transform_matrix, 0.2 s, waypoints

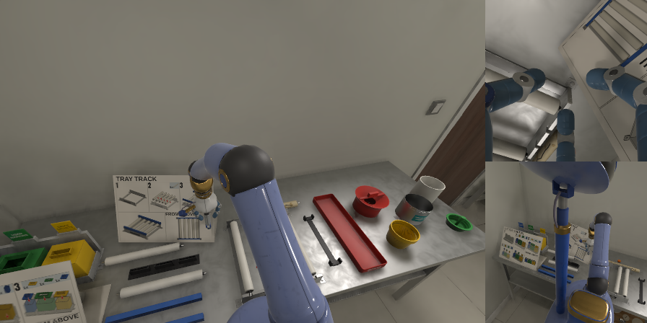R 532 152 157, 0 0 -100, 100 -1 0, 43, tips 0 -30 146, 25 15 147, -26 15 146. Base. Camera 24 131 827, 77 -18 -61, -23 -97 0
matrix: 0.009 1.000 0.000 0.532 1.000 -0.009 0.002 0.152 0.002 0.000 -1.000 0.157; gripper: 0.043; thumb: 0.000 -0.030 0.146; index: 0.025 0.015 0.147; middle: -0.026 0.015 0.146
base: 0.000 0.000 0.000

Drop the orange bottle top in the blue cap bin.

matrix: -0.048 0.999 0.000 0.530 0.999 0.048 0.002 0.132 0.002 0.000 -1.000 0.155; gripper: 0.044; thumb: 0.000 -0.030 0.147; index: 0.026 0.015 0.147
